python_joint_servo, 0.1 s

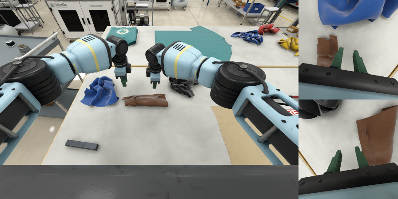R joints 104 0 -96 44 82 -73 -43, 650 -30 884, 17 0 -99, -99 2 -17, 37. L joints 105 12 -93 49 88 -83 -54, 641 137 904, 1 1 -100, 100 -1 1, 27. Torso joints 452. Base. Head 0 52. Camera 162 0 1359, 62 0 -79, 0 -100 0
right.servo_j([1.808, -0.004, -1.680, 0.767, 1.430, -1.283, -0.746])
right.gripper.move(0.037)
left.servo_j([1.832, 0.218, -1.625, 0.859, 1.530, -1.442, -0.934])
left.gripper.move(0.027)
torso.move(0.452)
base.move(0.000, 0.000, 0.000)
head.move(0.000, 0.908)

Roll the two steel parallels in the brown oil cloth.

right.servo_j([1.816, -0.009, -1.663, 0.818, 1.447, -1.337, -0.693])
right.gripper.move(0.041)
left.servo_j([1.862, 0.359, -1.611, 1.113, 1.527, -1.480, -0.827])
left.gripper.move(0.029)
head.move(-0.001, 0.907)
